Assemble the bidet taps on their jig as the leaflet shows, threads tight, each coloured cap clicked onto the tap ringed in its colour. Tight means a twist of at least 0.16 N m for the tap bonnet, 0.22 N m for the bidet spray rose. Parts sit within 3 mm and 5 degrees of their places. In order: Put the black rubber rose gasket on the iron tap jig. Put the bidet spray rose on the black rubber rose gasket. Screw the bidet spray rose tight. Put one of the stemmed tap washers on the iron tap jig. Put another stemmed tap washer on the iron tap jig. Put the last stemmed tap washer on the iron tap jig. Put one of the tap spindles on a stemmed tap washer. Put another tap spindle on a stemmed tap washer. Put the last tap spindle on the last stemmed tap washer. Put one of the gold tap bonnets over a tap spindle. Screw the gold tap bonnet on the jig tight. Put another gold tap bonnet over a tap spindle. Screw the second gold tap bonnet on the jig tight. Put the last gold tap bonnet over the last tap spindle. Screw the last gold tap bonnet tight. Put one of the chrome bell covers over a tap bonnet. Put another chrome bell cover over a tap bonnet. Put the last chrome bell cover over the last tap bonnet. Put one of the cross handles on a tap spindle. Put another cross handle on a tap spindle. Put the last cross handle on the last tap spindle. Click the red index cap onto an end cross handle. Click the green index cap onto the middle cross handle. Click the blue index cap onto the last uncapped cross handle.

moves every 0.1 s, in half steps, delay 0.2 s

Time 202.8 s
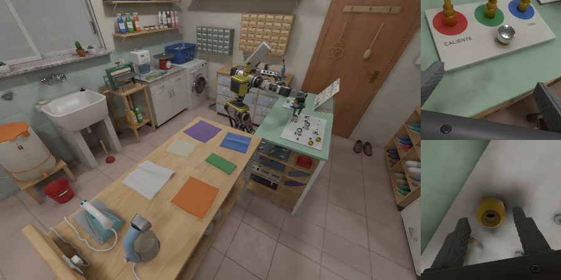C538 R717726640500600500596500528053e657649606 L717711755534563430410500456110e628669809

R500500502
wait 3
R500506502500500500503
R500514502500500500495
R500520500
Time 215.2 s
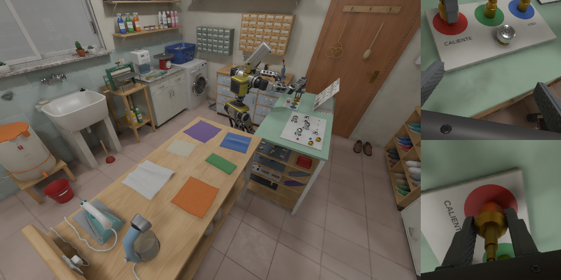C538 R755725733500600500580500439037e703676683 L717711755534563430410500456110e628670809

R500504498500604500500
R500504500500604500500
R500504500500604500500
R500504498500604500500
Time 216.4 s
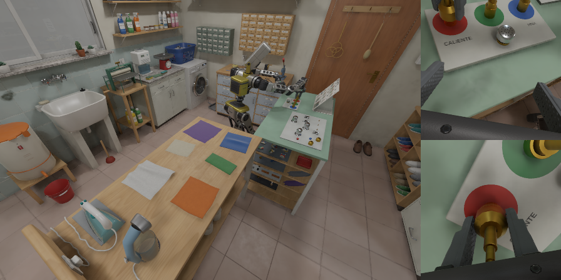C538 R755725733500600500400500496037e702680686 L717711755534563430410500456110e627670809

R500504500500532500500
hold
hold
R500504500500500500514
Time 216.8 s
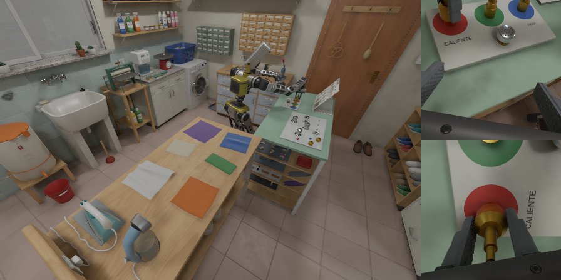C538 R755725733500600500405500532037e701681686 L717711755534563430410500456110e627670809

hold
hold
hold
hold
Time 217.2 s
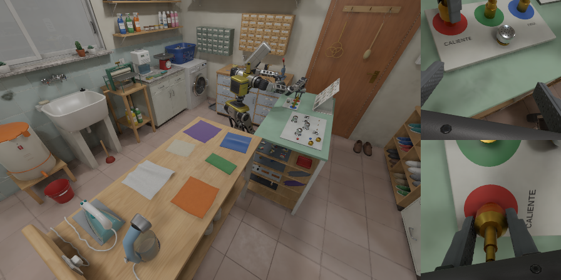C538 R755725733500600500406500533037e701681686 L717711755534563430410500456110e627670809

R500502500
R500500500500494498500
R500500502500466500500
R500500502500436500500
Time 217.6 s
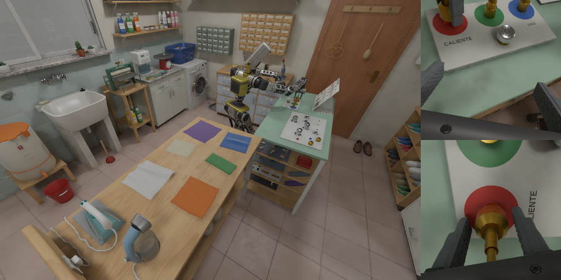C538 R755726733500600500406500533051e701681686 L717711755534563430410500456110e628670809

R500498500500414500500
R500498500500404500500
R500498500500400500500
R500498502500398500500
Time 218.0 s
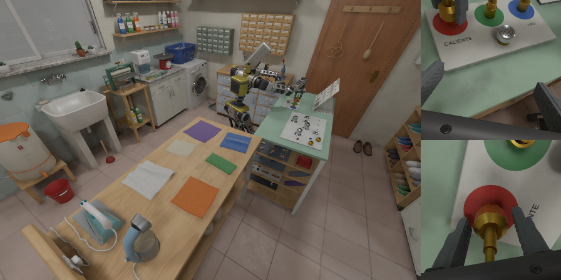C538 R755726733500600499400500491051e702680685 L717711755534563430410500456110e628670809

R500500500500396500500
R500500500500398500500
R500500500500398500500
R500498500500398500500
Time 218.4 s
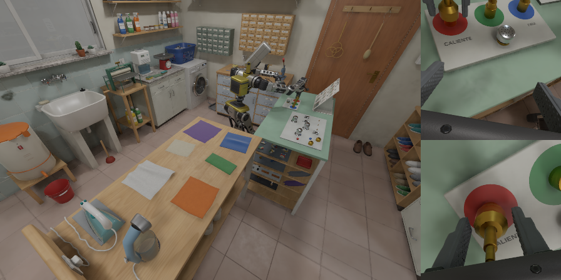C538 R755726733500600500442500418051e702678684 L717711755534563430410500456110e627670809

R500500500500398500500
R500500500500398500500
R500500500500398500500
R502500500500398500500
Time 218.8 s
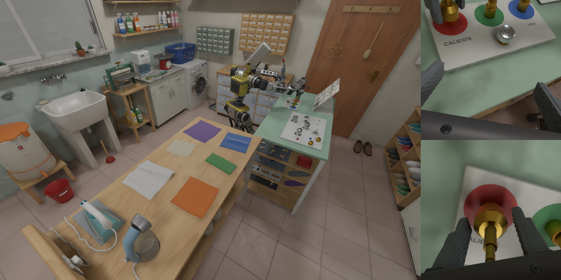C538 R755726733501600500516500401051e703677683 L717711755534563430410500456110e627670809

R500500502500398500500
R500500500500398500500
R500500500498396500500
R500500500500398500500
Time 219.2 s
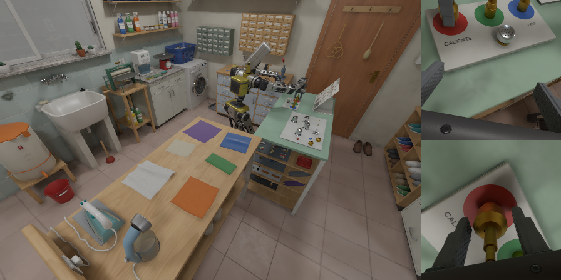C538 R755725733501600500580500440051e703675683 L717711755534563430410500456110e627670809

R500500502500398500500
R500500500500398500500
R500500500500398500500
R500500498500398500500
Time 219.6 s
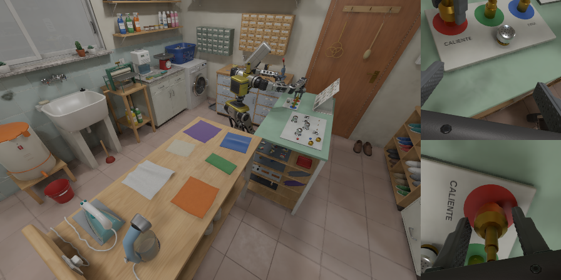C538 R755726733500600500599500514051e703674683 L717711755534563430410500456110e627670809

R500500498498398500500
R500498500498398500500e499502504
R500498502500398500500
R500500500500398500500
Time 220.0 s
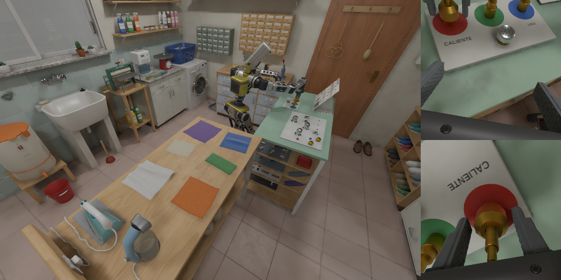C538 R755726733501600500569500573051e704673682 L717711755534563430410500456110e627670809

R500500498500408500500
R500500500500424500500
R500500500500454500500
hold
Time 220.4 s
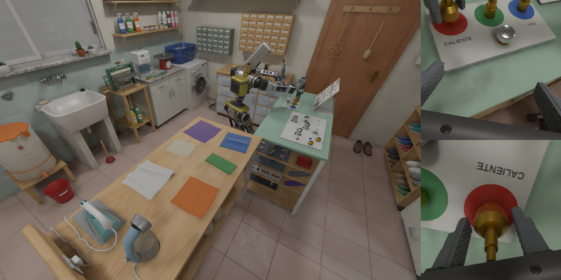C538 R755725733501600500494500600051e704673682 L717711755534563430410500456110e627670809

hold
R500500502500500500496
hold
R500500500500502500496
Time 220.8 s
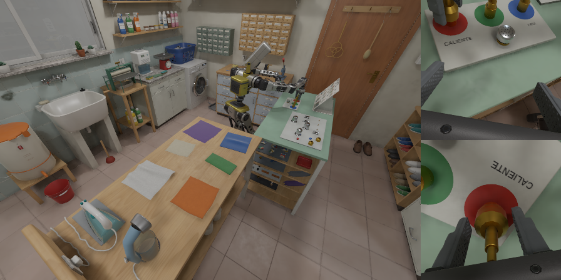C538 R755725733501600500481500598051e704673682 L717711755534563430410500456110e627670809

hold
R500500500500500500496
R500500500
R500500500500500500496
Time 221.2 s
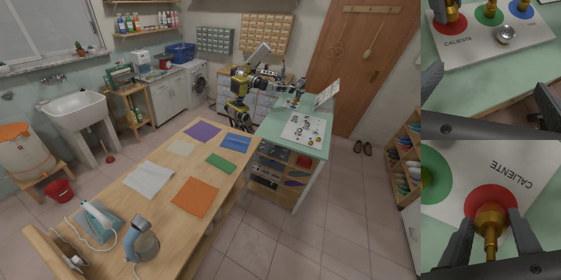C538 R755725733501600500481500598043e704673682 L717711755534563430410500456110e627670809

hold
R500500500500500500496
hold
R500500500500504500500
R500500500500520500500
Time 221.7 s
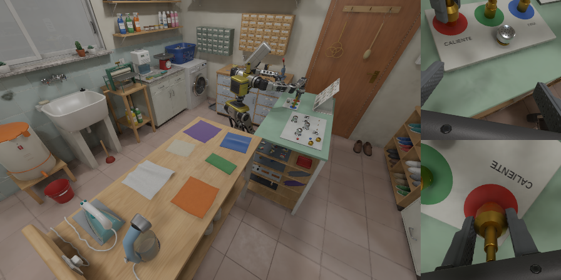C538 R755725733501600500481500598037e704673682 L717711755534563430410500456110e627670809

R500500500500542500500
R500500500500568500500
R500500500500588500500
R500502498500598500500
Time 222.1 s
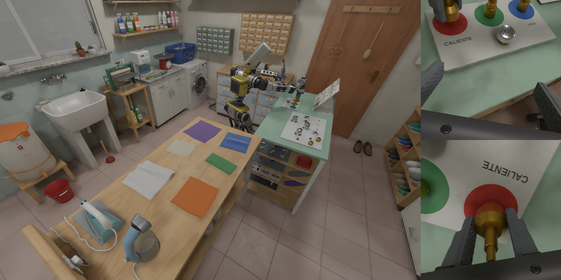C538 R755725733501600500512500599037e704673682 L717711755534563430410500456110e627670809

R500502498500600500500
R500502498500598500500
R500502500500598500500
R500502500500600500500
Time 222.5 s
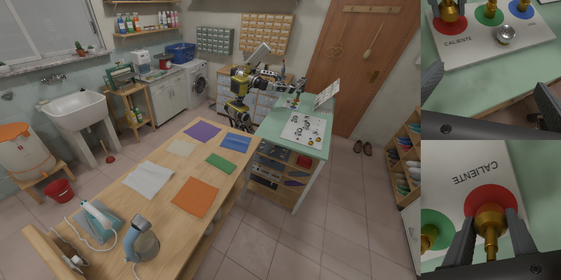C538 R755725733500600500576500565037e703674683 L717711755534563430410500456110e627670809

R500502500502600500500
R500502500502598500500
R500502500500598500500
R500502500500598500500
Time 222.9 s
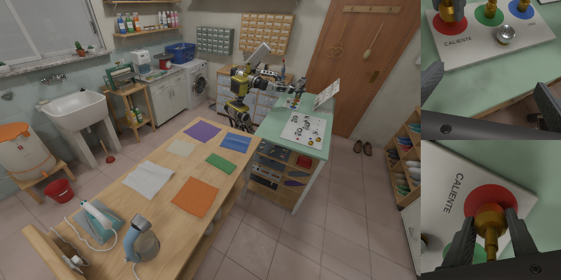C538 R755725733500600500600500496037e703674683 L717711755534563430410500456110e627670809

R500502500500600500500e497512503
R500502500500600500500
R500502500500598500500
R500502500500598500500
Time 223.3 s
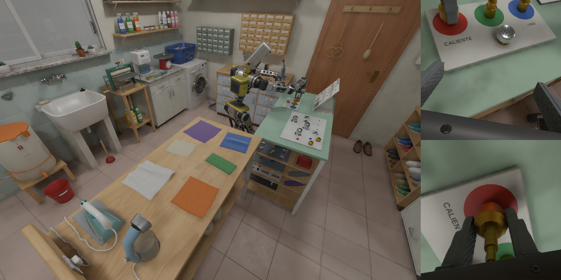C538 R755725733500600500570500429037e703676684 L717711755534563430410500456110e627670809

R500504500500598500500
R500504500500598500500
R500504500500600500500
R500504500500600500500
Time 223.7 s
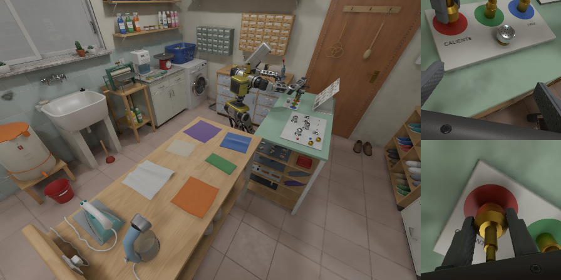C538 R755726733500600500513500401037e703677684 L717711755534563430410500456110e628670809

R500504500500598500500
R500504500500598500500
R500504500500600500500
R500504500500600500500
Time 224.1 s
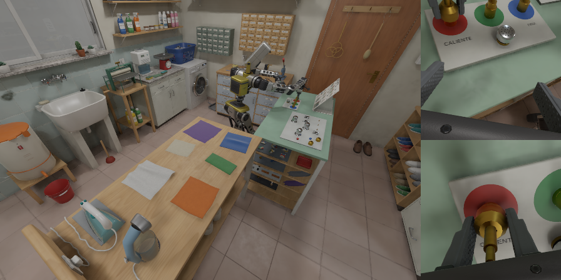C538 R755726733500600500435500424037e702678684 L717711755534563430410500456110e628670809

R500504500500598500500e495514505
R500504500500598500500
R500504500500596500500
R500504498500578500500
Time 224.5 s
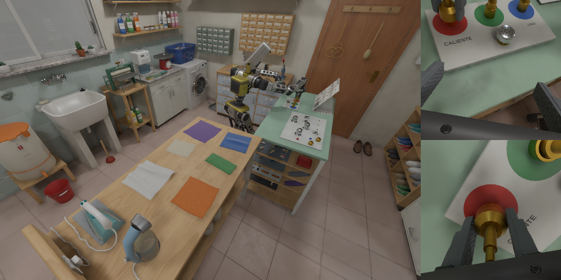C538 R755726733500600500402500480037e702680685 L717711755534563430410500456110e628670809

R500504498500556500500
R500504498500530500500
hold
hold
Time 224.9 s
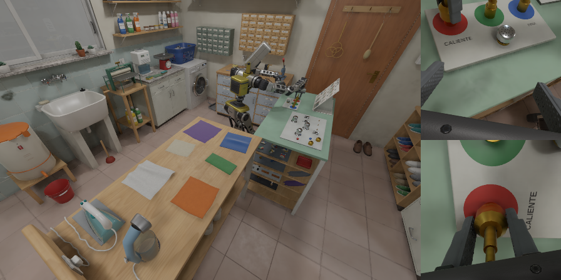C538 R755726733500600500405500532037e701681686 L717711755534563430410500456110e628670809

R500504500500500500515
R500504498500500500514
hold
hold
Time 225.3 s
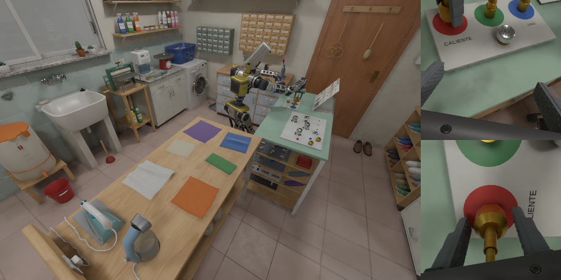C538 R755726733500600500406500533051e701681686 L717711755534563430410500456110e628670809

R500498502500494500500
R500500502500468500500
R500500500500436500500
R501500498500414500500
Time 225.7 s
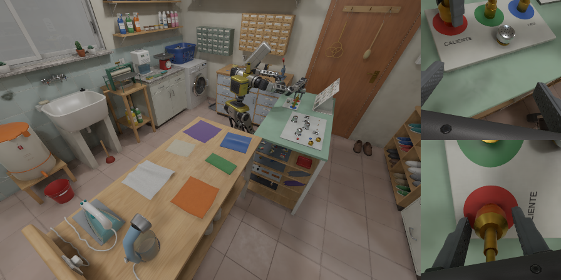C538 R755726733500600500403500523051e701681686 L717711755534563430410500456110e628670809

R502500500500404500500
R500500500500400498500
R500498500500398500500
R500498500500396500500
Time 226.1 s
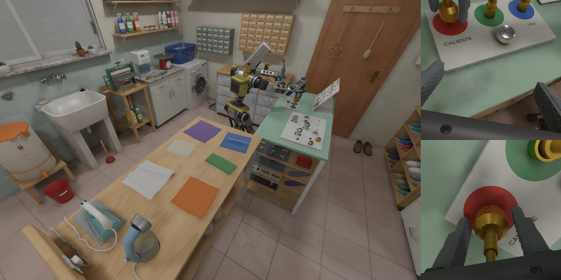C538 R755726733500600500407500464051e702680685 L717711755534563430410500456110e628670809

R500500502500396500500
R500500502500398500500
R500498500500398500500
R500498500500398500500
